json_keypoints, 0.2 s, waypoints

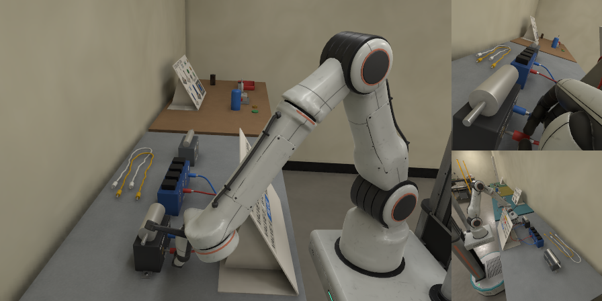R 550 -24 893, 32 -22 -92, -16 -97 18, 0, tips 25 50 154, 26 79 157, 9 65 88, -14 62 78, -32 60 71. Base. Camera 479 699 1509, -5 -91 -41, -100 4 3
{"arm": {"points": [511.3, 2.2, 1003.2, 551.2, -14.8, 890.9, 548.0, -34.2, 894.5], "thumb": [25.5, 50.5, 154.5], "index": [26.2, 78.9, 156.8], "middle": [9.1, 64.8, 87.8], "ring": [-14.2, 62.2, 78.2], "little": [-31.6, 60.3, 71.3]}, "base": [0.0, 0.0, 0.000]}

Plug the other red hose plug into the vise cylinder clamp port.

{"arm": {"points": [511.2, 2.4, 1003.2, 551.2, -14.7, 890.9, 548.0, -34.2, 894.5], "thumb": [28.0, 61.8, 149.8], "index": [28.1, 68.6, 151.4], "middle": [9.1, 63.8, 88.6], "ring": [-14.2, 61.2, 79.1], "little": [-30.7, 59.3, 72.1]}, "base": [0.1, 0.1, 0.000]}
